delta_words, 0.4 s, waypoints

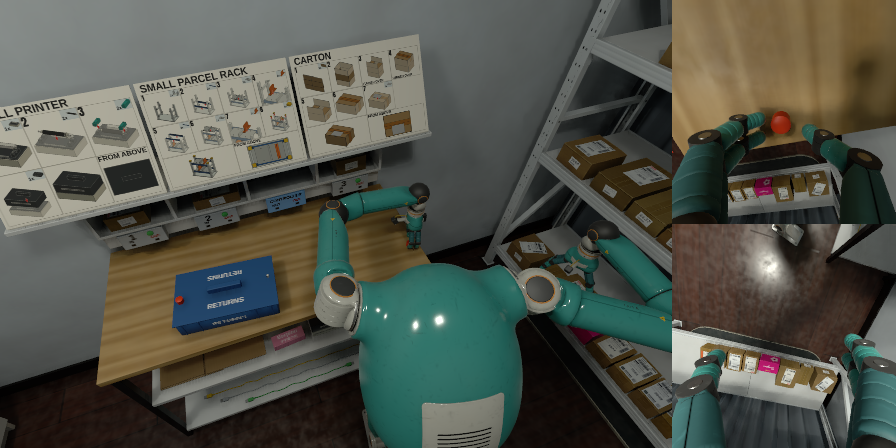R 717 1013 648, 0 100 0, -59 0 81, 126, tips 0 -75 146, 12 74 147, -12 74 147. L 248 1057 866, 0 100 -2, -7 2 100, 39, tips 0 28 145, 12 -28 147, -12 -28 146. Base. Camera 1084, -2 74 67, 100 3 0

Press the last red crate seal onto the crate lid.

Ri500500500m500500500 L left 1 down 8 away 1 open 1t500500500i500500500m500499500
